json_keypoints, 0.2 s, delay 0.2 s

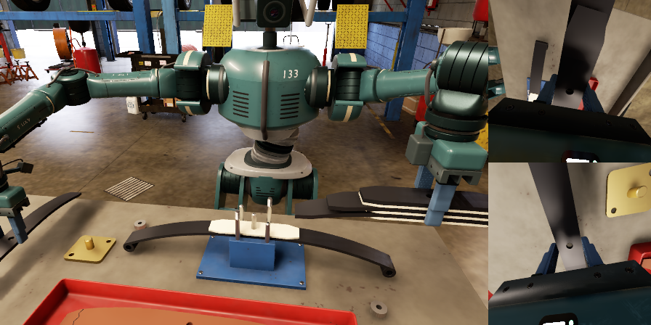R 468 -536 81, 0 0 -100, -7 100 0, 45. L 497 284 264, 0 0 -100, 100 2 0, 45. Base. Camera 934 64 540, -88 -13 -45, -15 99 0
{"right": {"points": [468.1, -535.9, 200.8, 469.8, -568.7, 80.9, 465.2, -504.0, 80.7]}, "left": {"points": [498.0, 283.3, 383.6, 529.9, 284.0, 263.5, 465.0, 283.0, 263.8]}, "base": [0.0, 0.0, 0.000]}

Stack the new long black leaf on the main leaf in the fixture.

{"right": {"points": [451.4, -448.0, 255.8, 460.1, -472.8, 135.8, 442.9, -422.7, 135.9]}, "left": {"points": [495.4, 283.7, 391.8, 521.6, 284.2, 271.8, 469.0, 283.4, 271.8]}, "base": [-0.1, -0.1, 0.000]}
